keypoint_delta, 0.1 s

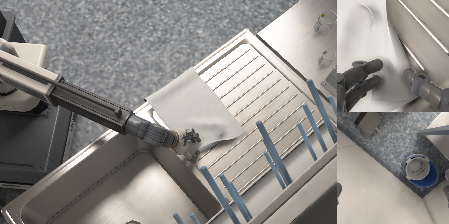R -846 1395 255, 0 100 0, 100 0 -9, 126, tips 0 -75 146, 12 74 147, -12 74 147. L 96 1502 543, 58 80 14, 7 12 -99, 25, tips 0 21 146, 12 -20 147, -12 -22 147. Camera 2418, 0 91 41, 100 0 0

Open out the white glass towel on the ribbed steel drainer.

R500500500 L501502498498499517501503481t500495500i500505500m500505500
